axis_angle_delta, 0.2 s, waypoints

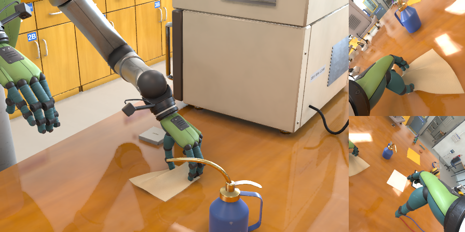R 512 -1 261, 0 0 -100, 93 37 0, 96, tips 15 -12 123, 21 106 124, 4 106 125, -13 107 122, -28 104 102. L 506 345 15, 0 -1 -100, -96 -27 0, 50, tips 14 -17 124, 23 -83 125, 6 -82 124, -10 -40 63, -21 -39 57. Camera 1323 -227 630, -75 51 -43, 56 83 -1

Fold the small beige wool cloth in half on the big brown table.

right position: 0.1 0.1 0.0; rotation: -0.64 0.67 0.36 0.1
left position: -0.3 0.0 -1.1; rotation: -0.10 0.99 -0.05 0.9; gripper: 3.4; thumb: 0.1 -0.9 -0.1; index: 0.0 0.9 0.0; middle: 0.0 0.5 0.0; ring: 0.0 0.0 -0.2; little: 0.1 0.0 -0.3
